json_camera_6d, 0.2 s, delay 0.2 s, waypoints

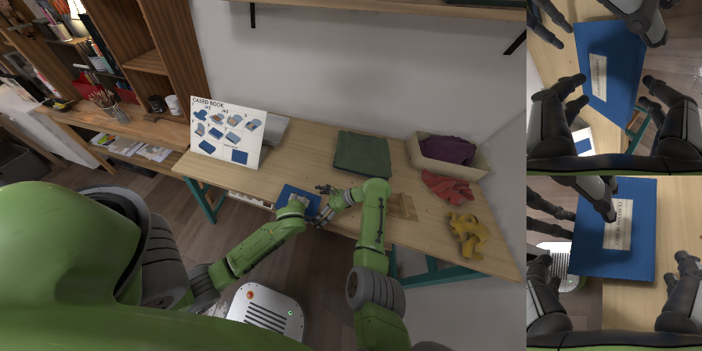R 230 134 772, -56 34 75, 33 -75 58, 126, tips 18 -91 135, 18 89 138, -18 84 140, -18 -91 136. L 141 139 753, 24 3 97, -31 95 5, 80, tips 18 48 146, 18 -48 147, -18 -48 147, -18 48 146. Base. Camera 736, 0 -61 -79
{"right": {"position": [0.230, 0.134, 0.772], "rotation": [-0.760, -0.571, -0.311, 0.326, -0.748, 0.579], "gripper": 0.126, "thumb": [0.018, -0.091, 0.135], "index": [0.018, 0.089, 0.138], "middle": [-0.018, 0.084, 0.140], "ring": [-0.018, -0.091, 0.136]}, "left": {"position": [0.141, 0.139, 0.753], "rotation": [0.918, 0.313, -0.242, -0.311, 0.949, 0.048], "gripper": 0.080, "thumb": [0.018, 0.048, 0.146], "index": [0.018, -0.048, 0.147], "middle": [-0.018, -0.048, 0.147], "ring": [-0.018, 0.048, 0.146]}, "base": [0.000, 0.000, 0.000]}

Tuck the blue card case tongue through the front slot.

{"right": {"position": [0.264, 0.126, 0.742], "rotation": [-0.759, -0.572, -0.311, 0.325, -0.747, 0.580], "gripper": 0.125, "thumb": [0.018, -0.091, 0.135], "index": [0.018, 0.091, 0.136], "middle": [-0.018, 0.091, 0.135], "ring": [-0.018, -0.092, 0.135]}, "left": {"position": [0.142, 0.139, 0.753], "rotation": [0.923, 0.304, -0.236, -0.301, 0.952, 0.053], "gripper": 0.080, "thumb": [0.018, 0.047, 0.147], "index": [0.018, -0.048, 0.147], "middle": [-0.018, -0.048, 0.147], "ring": [-0.018, 0.047, 0.146]}, "base": [0.000, 0.000, 0.000]}
